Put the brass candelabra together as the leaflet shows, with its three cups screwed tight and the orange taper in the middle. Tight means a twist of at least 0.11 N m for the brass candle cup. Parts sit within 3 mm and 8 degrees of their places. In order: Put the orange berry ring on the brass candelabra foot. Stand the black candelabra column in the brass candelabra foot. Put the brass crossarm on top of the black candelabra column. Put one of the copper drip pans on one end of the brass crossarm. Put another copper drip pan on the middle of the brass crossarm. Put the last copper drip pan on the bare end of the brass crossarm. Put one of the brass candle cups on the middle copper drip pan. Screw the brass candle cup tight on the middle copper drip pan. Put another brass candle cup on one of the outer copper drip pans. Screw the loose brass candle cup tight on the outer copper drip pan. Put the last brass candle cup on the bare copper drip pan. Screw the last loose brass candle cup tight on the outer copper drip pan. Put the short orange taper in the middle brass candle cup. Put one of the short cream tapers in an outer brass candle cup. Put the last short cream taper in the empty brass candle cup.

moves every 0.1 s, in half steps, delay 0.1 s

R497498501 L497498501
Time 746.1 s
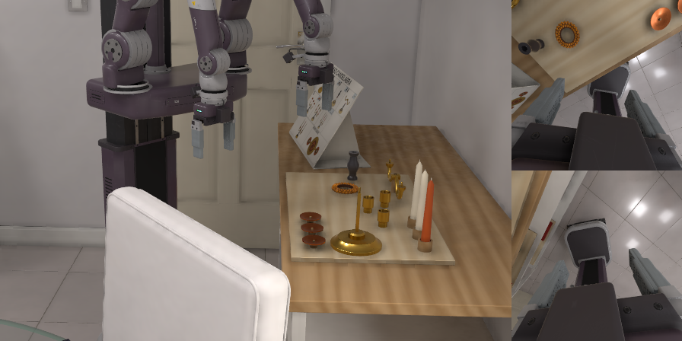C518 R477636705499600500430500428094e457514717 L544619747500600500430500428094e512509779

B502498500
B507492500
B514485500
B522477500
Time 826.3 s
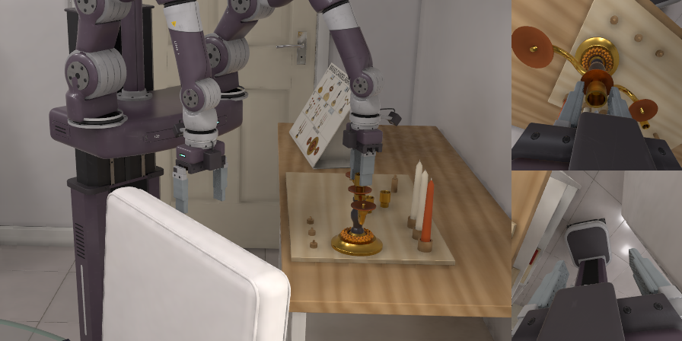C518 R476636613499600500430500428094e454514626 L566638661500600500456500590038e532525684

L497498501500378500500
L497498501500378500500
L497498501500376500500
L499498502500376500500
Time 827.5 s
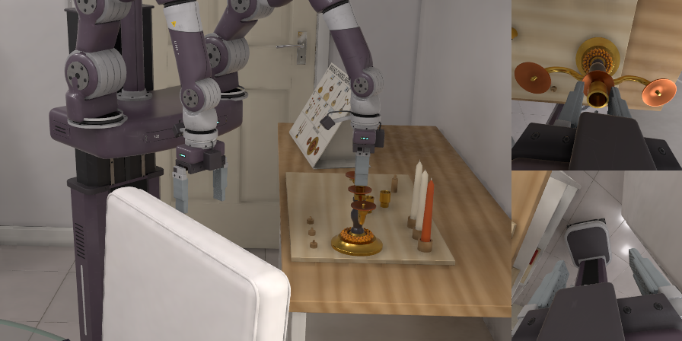C518 R476636613499600500430500428094e454514626 L566638661500600500511500401038e532525684

L497498501500378500500
L498498499501378498500
L498498499501376498500
L496498499500376500500
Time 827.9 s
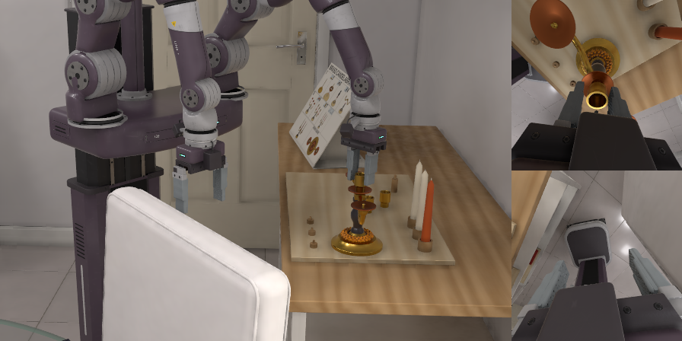C518 R476636613499600500430500428094e454514626 L566638661500600500585500447038e532525684

L496498500500378500500
L497498501500378500500
L498498499501384498500
L498498499501414498500
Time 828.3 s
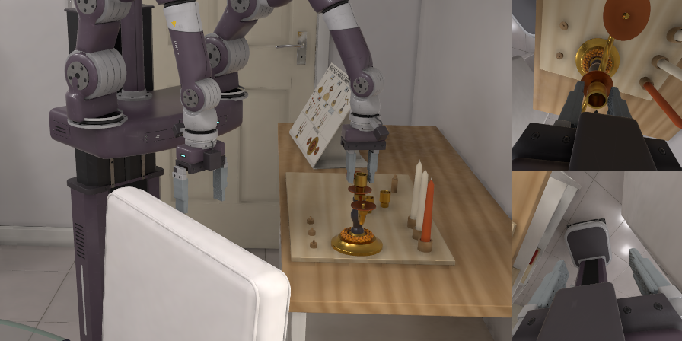C518 R476636613499600500430500428094e454514626 L566638661499600500594501533038e532525684

L498498499501450498462
L497498501498480499500
hold
L497498501500500500500
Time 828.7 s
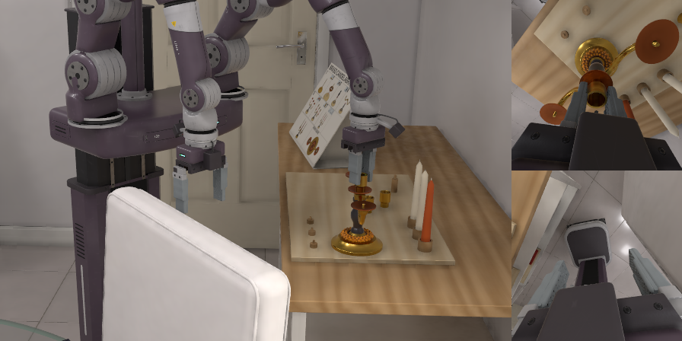C518 R476636613499600500430500428094e454514626 L566638661500600500579500561029e532525684

hold
hold
L497498501500550500500
L497498501500600500500
L497500501500620500500
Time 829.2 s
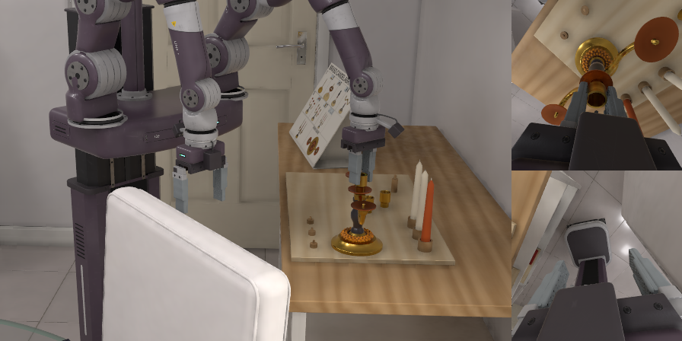C518 R476636613499600500430500428094e454514626 L566638661500600500586500551029e532525684

L497500501500622500500
L497500501500624500500
L497500503500624500500
L497500503500622500500
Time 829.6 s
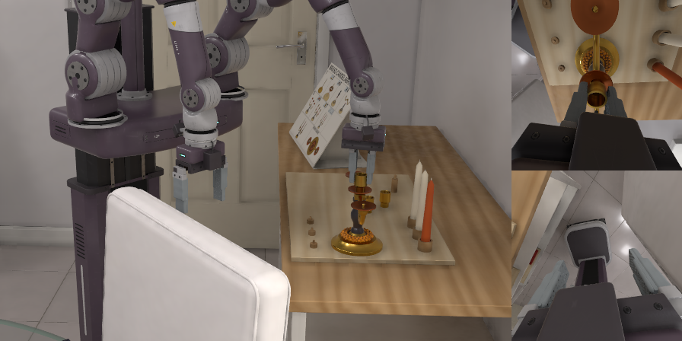C518 R476636613499600500430500428094e454514626 L566638661500600500594500465029e532525684

L497500503500622500500
L497500503500622500500
L497500503500624500500
L497500503500624500500
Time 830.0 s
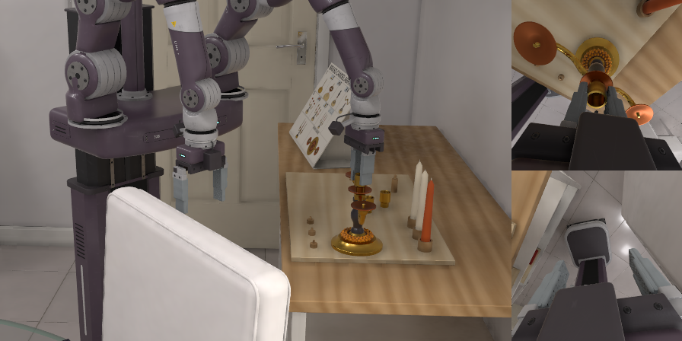C518 R476636613499600501430500428094e454514626 L567638661500600500531500405029e532525684

L497500503500624500500
L497500503500622500500
L497500503500622500500
L497500503500622500500
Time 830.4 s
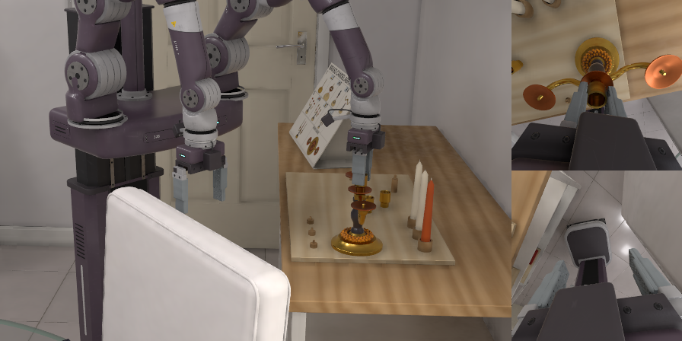C518 R476636613499600501430500428094e454514626 L566638661500600500436500423029e532525684

L499500504500624500500
L499500504500624500500
L499500504500622500500
L499500504500622500500
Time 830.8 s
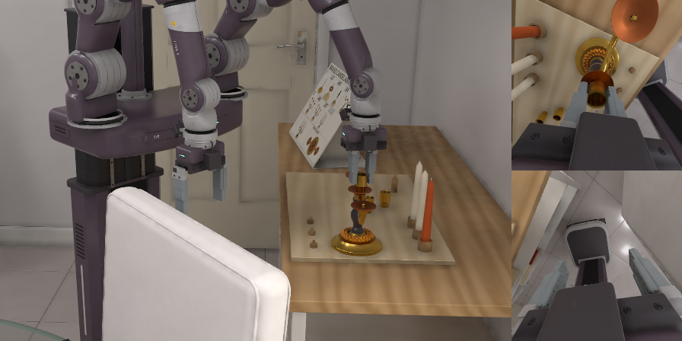C518 R476636613499600501430500428094e454514626 L566638661500600500400500503029e532525684

L499500504500622500500
L499500504500624500500
L499500504500622500500
L499500502500622500500
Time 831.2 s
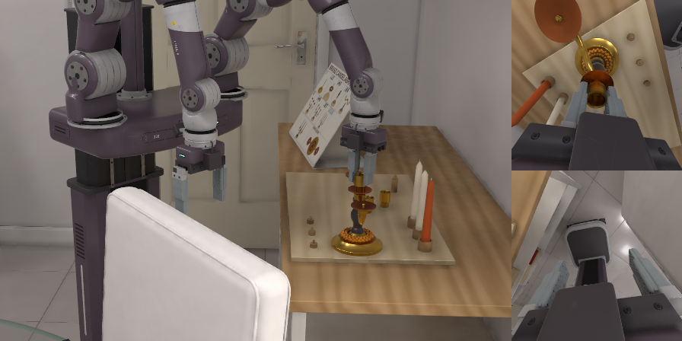C518 R476636613499600501430500428094e454514626 L566638661500600500440500580029e532525684

L499500502500616500500
L499500502500586500500
L499500502500550500515
L499500502500522500509
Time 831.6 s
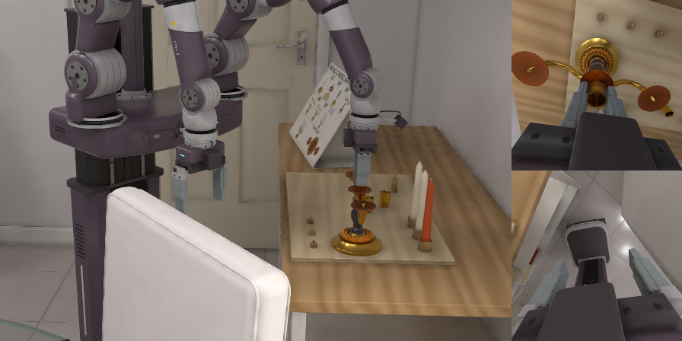C518 R476636613499600500430500428094e454514626 L566638661500600500507500600029e532525684

hold
hold
hold
hold
L497498501500452500500
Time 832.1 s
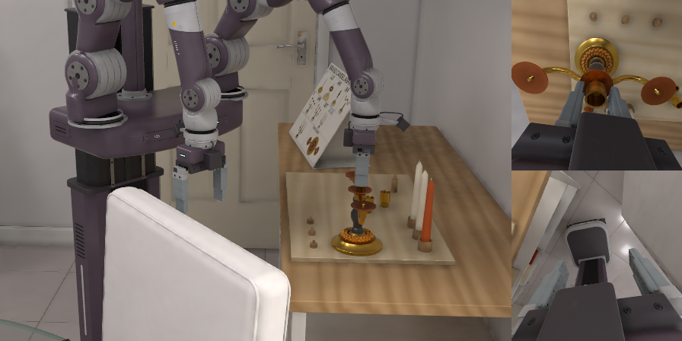C518 R476636613499600500430500428094e454514626 L566639661500600500512500599038e532526684

L497498501500406500500
L497498501501386498500
L500498500501384498500
L498498499500382500500
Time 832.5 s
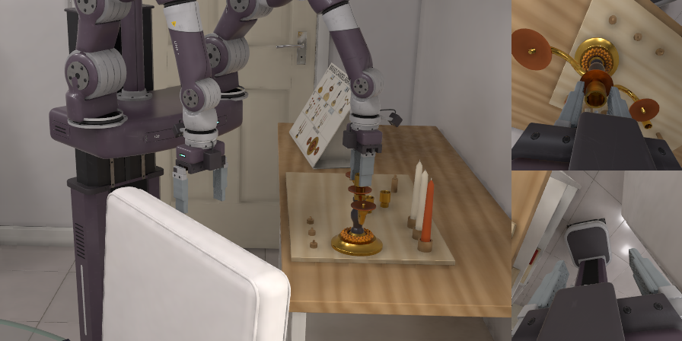C518 R476636613499600500430500428094e454514626 L566639661500600500460500592038e532525684

L497498501500384500500
L497498501500384500500
L499498502500384500500
L499498502500384500500
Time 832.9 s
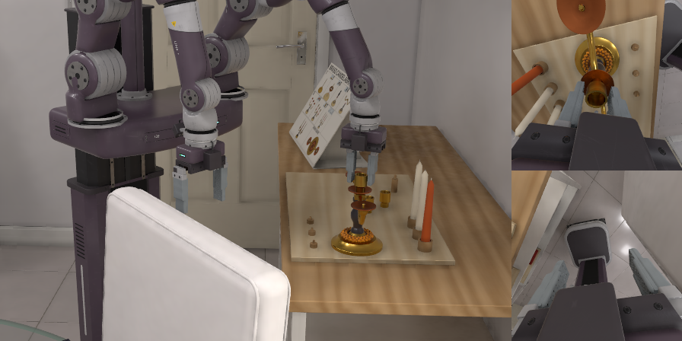C518 R476636613499600500430500428094e454514626 L566639661500600500402500520038e532525684

L497498501500384500500
L497498501500384500500
L497498501500384500500
L497498501500384500500
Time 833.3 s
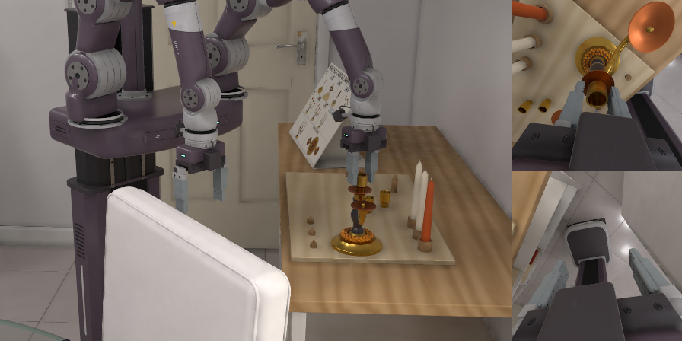C518 R476636613499600500430500428094e454514626 L566639661500600500420500439038e532526684

Re499500502 L497498501500384500500e506496496
L497498501500384500500
L497498501500384500500
L497500501500384500500
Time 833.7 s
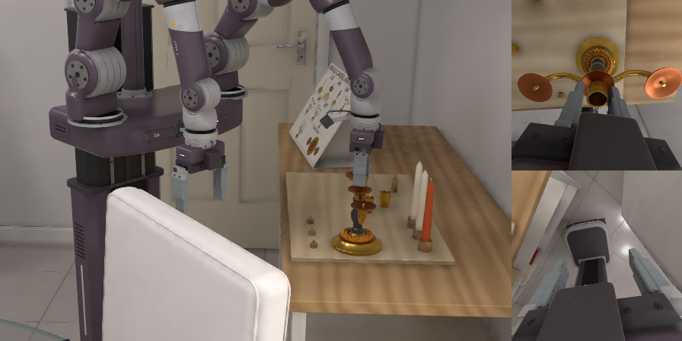C518 R476636613499600500430500428094e454514626 L566638661500600500493500400038e533525684

L497498501500390500500
L497498501500420500500
L497498501501452498497
L498498499501478498500
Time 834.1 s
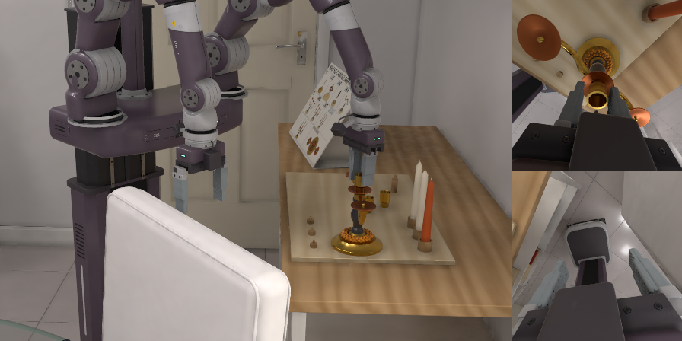C518 R476636613499600500430500428094e454514626 L566639661499600500557500418038e533525684

hold
L497498501498500499497
L497498501
L497498501500502500497
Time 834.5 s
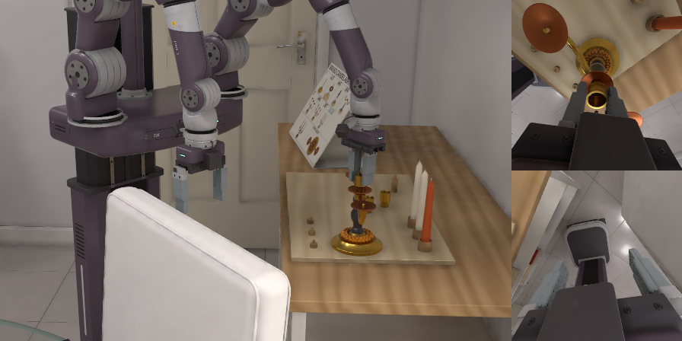C518 R476636613499600500430500428094e454514626 L566639661500600500562500422032e533525684

hold
L497498503500500500497
L497498503500500500500
hold
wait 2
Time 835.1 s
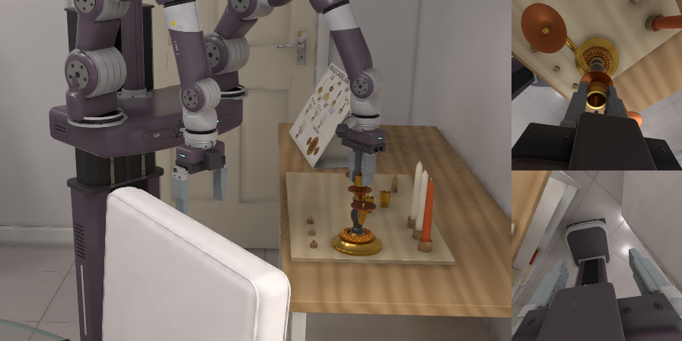C518 R476636613499600500430500428094e454514626 L566639661500600500562500421029e533525684

L497498503500550500500
L497498503500600500500
L497498503500622500500
L497498503500624500500
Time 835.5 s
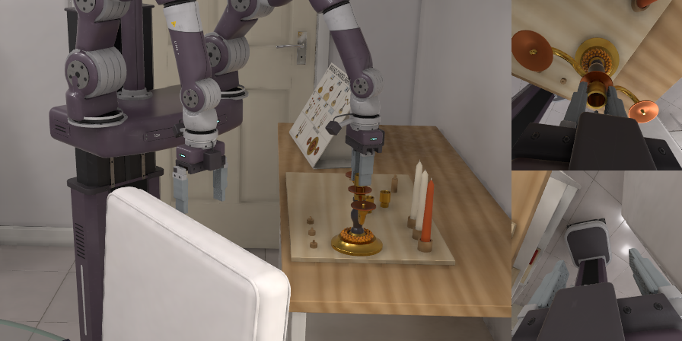C518 R476636613499600501430500428094e454514626 L566639661500600500510500400029e532525684

L497498503500624500500
L497498503500624500500
L497498503502624501500
L497498503502624501500
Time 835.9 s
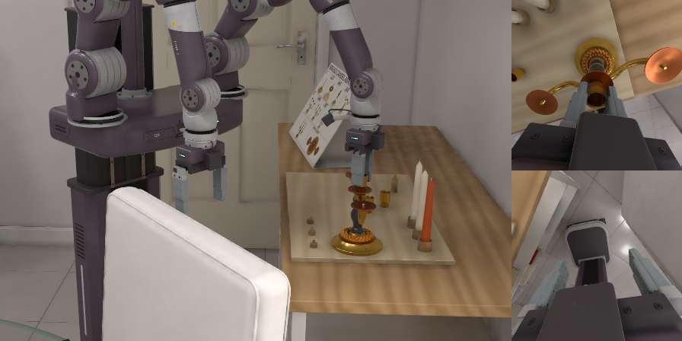C518 R476636613499600501430500428094e454514626 L566639661500600499437499422029e533525684

L499498504500624500500
L499498504500626500500
L499498504500626500500
L499498504500624500500
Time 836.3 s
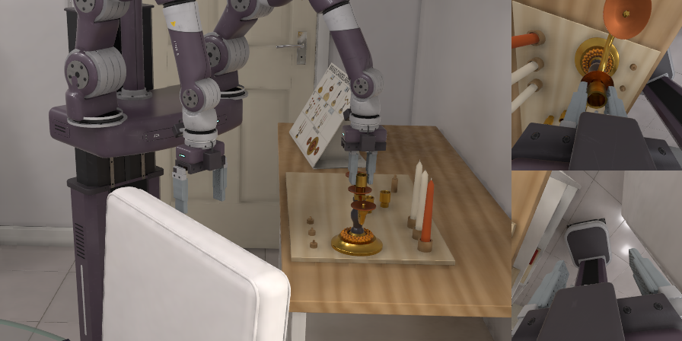C518 R476636613499600501430500428094e454514626 L566639661500600500400500502029e533525684

L499498502500624500500
L499498502501616498500
L499496502501576498500
hold
